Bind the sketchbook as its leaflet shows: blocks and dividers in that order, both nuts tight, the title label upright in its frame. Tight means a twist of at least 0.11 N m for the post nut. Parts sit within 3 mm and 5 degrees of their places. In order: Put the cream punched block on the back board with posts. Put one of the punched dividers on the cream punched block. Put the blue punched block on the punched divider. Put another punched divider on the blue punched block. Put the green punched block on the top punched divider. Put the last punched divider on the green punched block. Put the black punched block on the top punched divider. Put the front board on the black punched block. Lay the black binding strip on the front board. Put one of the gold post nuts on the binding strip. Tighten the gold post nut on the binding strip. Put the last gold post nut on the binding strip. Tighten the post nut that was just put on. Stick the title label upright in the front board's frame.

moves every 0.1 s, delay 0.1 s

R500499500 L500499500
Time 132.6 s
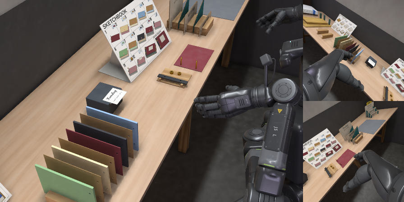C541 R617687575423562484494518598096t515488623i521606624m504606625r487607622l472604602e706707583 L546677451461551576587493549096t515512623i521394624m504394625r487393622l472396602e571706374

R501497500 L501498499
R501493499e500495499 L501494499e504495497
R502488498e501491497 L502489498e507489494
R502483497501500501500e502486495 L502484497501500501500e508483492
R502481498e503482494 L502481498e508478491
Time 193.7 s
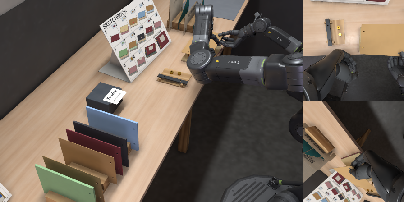C541 R587737640403503526507599515000t515541624i522552625m504552625r488551622l473550609e685726569 L571720587575562524563423503024t515473625i521434625m504434625r488433622l472431609e544684497

R501503498
hold
hold
R500499499
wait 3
R501499498
R501500498
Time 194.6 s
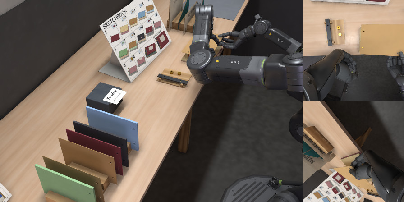C541 R587739640403501526505599515000t515541624i522552625m504552625r488551622l473550609e686726568 L571720587575562524563423503024t515473625i521434625m504434625r488433622l472431609e544684497

R501503498500501500500
R501504499
R501504499
R500503499
R500502499
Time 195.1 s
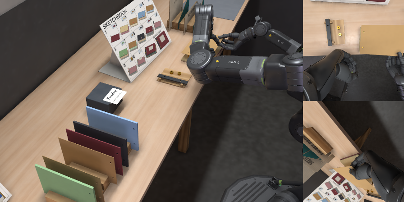C541 R588741640404501527505599515000t515541624i522552625m504552625r488551621l473550609e686727567 L571720587575562524563423503024t515473625i521434625m504434625r488433622l472431609e544684497

hold
hold
R501499498
Re497501497
R500499499
hold
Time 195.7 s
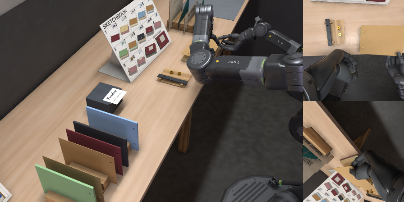C541 R588742640404501527505599515000t515541624i522552625m504552625r488551621l473550609e686727566 L571720587575562524563423503024t515473625i521434625m504434625r488433622l472431609e544684497

hold
R500501499
R500503498
R496503497500499501500
R492501495500498501500
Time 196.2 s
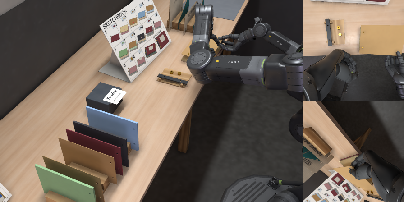C541 R588742640404501527505599515000t515541624i522552625m504552625r488551621l473550609e685727566 L571720587575562524563423503024t515473625i521434625m504434625r488433622l472431609e544684497

R490499494500498500500
R490499493500498499500
R489498493500498500500
R489498493500498500500
R490498494500498500500
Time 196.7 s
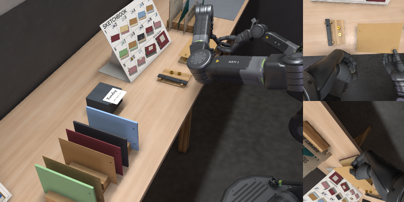C541 R583743638403501524504599515000t515541624i522552625m504552625r488551621l473550609e683727566 L571720587575562524563423503024t515473625i521434625m504434625r488433622l472431609e544684497

R490499494500498500500
R490499493501498500500
R491499494501498500500
R494498496
hold
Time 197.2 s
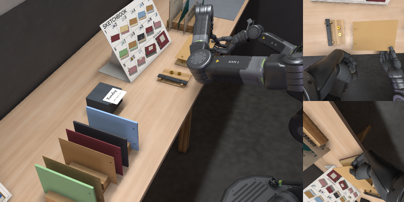C541 R578743635402500520504599516000t515541624i522552625m504552625r488551621l473550609e680726566 L571720587575562524563423503024t515473625i521434625m504434625r488433622l472431609e544684497

hold
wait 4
R499499498502500498500i498481491m501493496r500497498
R498500498505500495500 L499498497t500499500
R498499497507499494500e500497504 L490497487499497503500
R499499497506499494500t504521491i500485493m500495497r500499500 L479496475498494506500m500501500r500501500l500501500
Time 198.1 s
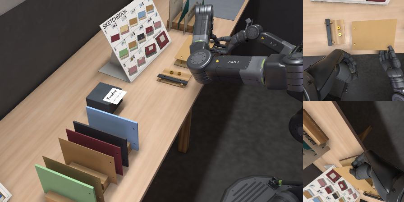C541 R576743634402503520507598519000t516542624i520553625m505552625r487550621l473550609e679726566 L571720586575562524563423503024t515473625i521434625m504434625r488433622l472431609e544684497

R500500498503500495500t501507498i500495498m500498499r500500501 L469495465498492508500
R500501499499501496500t499499500i499500500m500501500r500502501 L464494459497490509500t500499500i500501500m501500500
R499503500494501494500t498499500i498500500m500502501r500503500l500502500 L462493457497490510500m500501500
R498504501489501491500t499498499i499501499m500503500r500503500l500503500 L463493457497490510500m499500500r500501500
R498504501487501489500t499498499i500502499m500503500r500503500l500504500e487485518 L464494458497490510500m500501500e485490464
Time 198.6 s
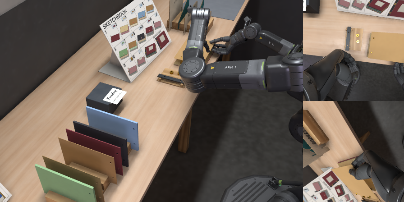C541 R576745634403512520516597520000t516540624i521555626m505553625r487551621l473550609e678724568 L554718570561573532572433516022t515471625i521435625m504434625r488434622l472432609e535682481

R500504501487501490500t499495500i500506500m500506500r500507500l499507500e490483520 L463494459496489510500t500499500l500501500e487489464
R504504500489501491500t499494501i500506500m499506501r500508500l500507500e493486516 L463493458496489510500e489489464
R508502498492501493500t499496501l500506500 L464493459497490510500
R511503495494501495500i500501500m499505501l500506500 L464494458497490510500i500501500
R513503494496500496500m499506501 L464494459497490510500t500499500r500501500l500501500
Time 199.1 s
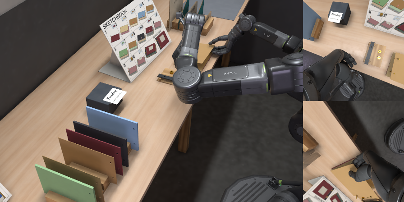C541 R577748634407532518532595500010t515534624i520561625m505556624r487560621l473559609e673718576 L534715548540584537579448534020t515470624i521435625m504435625r488435621l472433609e528677462

R513502494496500497500 L464494459497489510500t499500500m500501500
R513500494497500497500t500499500i501501500m500503501r500502500l500502500 L464494459497489510500t500499500m499500500
R513488494498500499500 L464494459496490510500i500501500m500501500
R512473493t500498500i500502500m500503500r500502501l500502500 L464494460496490510500e501487470
R509463492500496504500m500501500 L464494460497489510500
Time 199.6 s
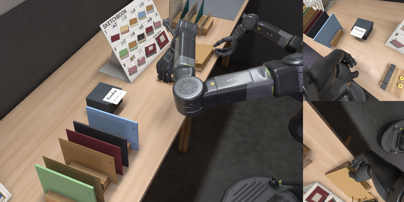C541 R583748631409538516538593494015t515533625i521562625m504563626r487562621l472564609e677719576 L513713527517591538578464551019t515470624i521436625m504436625r488436621l472434609e527673444

R505461491501491508500t500497500i500502500r500502500l500502500 L465493460497489510500
R500463491501488512500e507499502 L465494459497489510500t500501500
R498465491501487513500t500498500i500502500m500501500r500502500l500502500e504500501 L464494459497489511500
R496467490500487513500t500498500r500502500 L464495460497490511500
R497467491501487513500i500502500m500502500r500502500l500502500 L464495460496490511500
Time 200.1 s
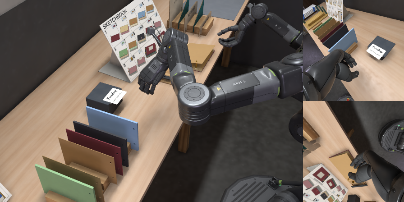C541 R584728625403524502524597500020t515529625i521564625m504564626r487565621l472567609e682718578 L493711506493594534572481567018t515470624i521437625m504436625r488436621l472434609e529668429

R496466491501487514500 L464494460497489511500
R496467491501487514500 L465494460497489510500
R496467491501487513500 L465495460497489510500
R497467491501487513500e492495503 L465498462497490510500
R496467491501486513500e490495503 L471500468497491509500
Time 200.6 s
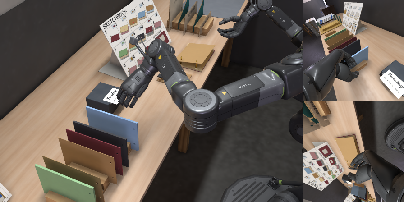C541 R581711620402501479500600504023t514528625i521566625m504566626r487567621l472569609e682716580 L472709484470592525559497580019t515470624i521437625m504436625r488436621l472434609e532666420

R495468490500487513500e489494504 L479501476498493507500
R496470492500488512500e489494504 L489501486
R498476493501490510500 L496500494
R500485496 L501499499500500501500
R501494498500498502500 L502498500
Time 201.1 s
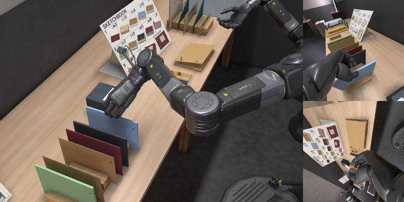C541 R579695614411481458478598503023t514528625i521566625m504566626r487567621l472569609e677713582 L461710473459589519551505586019t515470624i521437625m504436625r488436621l472434609e534665418

hold
hold
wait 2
R502500501
L502498501
R502500501
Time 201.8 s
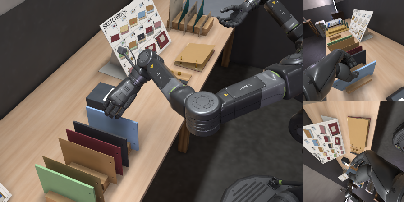C541 R579693614412480457477597503023t514528625i521566625m504566626r487567621l472569609e676713582 L461710473459589519551505586019t515470624i521437625m504436625r488436621l472434609e534665418

hold
hold
hold
L510496512498504501500t500497499i500502500r500501500l500501500
R502499500 L520495526496509502500t501492498i500504499m500502499r500502500l500502500
L529498538495513502500t500497500i500501500m500501500
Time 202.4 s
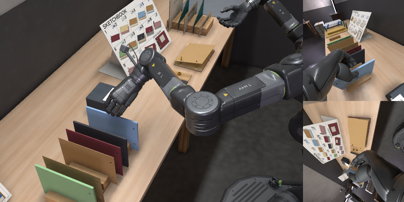C541 R579694614412480457477597503023t514528625i521566625m504566626r487567621l472569609e676713582 L463709477459589519554507584017t515469624i521438625m504437625r488436621l472434609e533665418

L533502543495515503500t500493498i500503499m500502499r500502500l500502500e494504516
L534506546494516503500t499502500i500499500m500499500
L533507545494517503500t500495499i500504499m500502500r500502500l500502500
L534509546494517502500t500503502i500500501m500501501
L534508545495516503500t500500501i499500500m499500500r500502500
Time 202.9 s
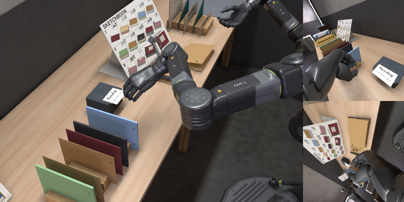C541 R579694614412480457477597503023t514528625i521566625m504566626r487567621l472569609e677713582 L480712499460589521575518564008t515463623i521441624m504438625r488439621l472437609e531669427

L535508546495516503500t501491497i499505499m500503499l500501500
L535508546494517503500t500499500i500501500m499500500l500501500e495509530
L534508546494517502500t500496499i500502500m500502500
L534508546494517503500t499505502i501499501m500500501r500501500l500502500
L534509545495516503500t500501500
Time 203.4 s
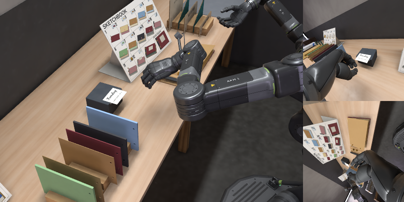C541 R579694614412480457477597503023t514528625i521566625m504566626r487567621l472569609e677713582 L497716523463590523589527537004t515460623i521443625m504440625r488441621l472439609e528675442

L534509545495516503500t501493498i500504499m500502499r500502500l500502500e501509536
L533508545494517503500t500501501i499500500m500501500e502506537
L534507546494517503500t500496499i500503499m500502499e504506537
L534508546495517502500t499505502i500499501m500501501e506507537
L533508545495516502500t500499500i500501500m500501500e507506535
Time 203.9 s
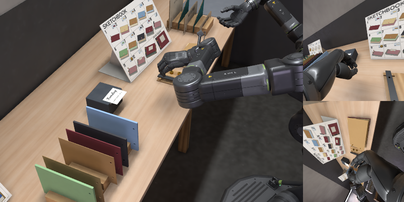C541 R579694614412480457477597503023t514528625i521566625m504566626r487567621l472569609e677713582 L515722547465590525594535506000t515459623i521445625m504442625r488443621l472441609e529680461

L533508544494516503500t501493497i500504498m500502499e509505537
L534507545494517503500t500502500i500499500m500501500e511504537
L533508545495517503500e513503536
L533508545495516503500m500500501e515502536
L533508545495516503500t500502501e516501535
